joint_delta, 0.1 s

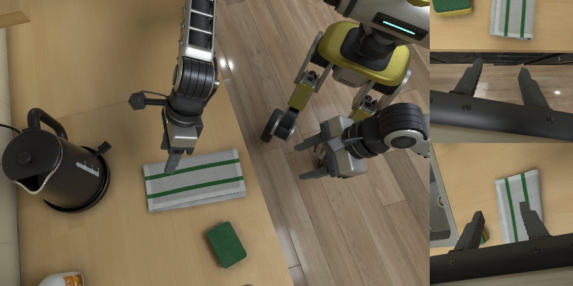R joints 120 43 -116 75 -88 68 82, 622 -319 1090, 49 -10 -87, -69 -64 -32, 55. L joints 97 20 -80 94 -93 70 19, 487 -56 1080, 30 -46 -84, -84 -54 0, 55. Torso joints 399. Camera 743 -134 1706, -30 -17 -94, -48 88 0

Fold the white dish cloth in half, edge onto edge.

done
